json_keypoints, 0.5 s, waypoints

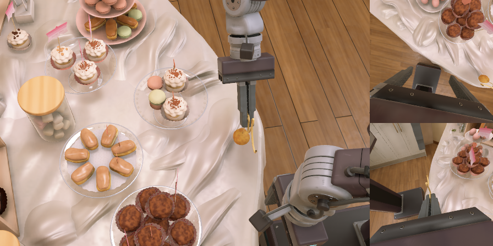R 399 -251 183, 2 64 -77, 100 -2 0, 3. L 407 8 221, 0 0 -100, 0 -100 0, 110. Camera 637 171 974, -11 -48 -87, -98 18 3
{"right": {"points": [396.8, -327.8, 275.7, 387.4, -250.9, 183.4, 410.2, -251.5, 183.4]}, "left": {"points": [406.9, 7.8, 340.6, 406.5, -57.0, 220.6, 406.5, 73.0, 220.7]}}

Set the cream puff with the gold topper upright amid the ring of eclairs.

{"right": {"points": [508.2, -315.8, 339.4, 543.1, -246.1, 247.6, 559.8, -257.1, 247.7]}, "left": {"points": [406.7, 7.9, 340.7, 406.5, -57.1, 220.7, 406.6, 72.9, 220.7]}}
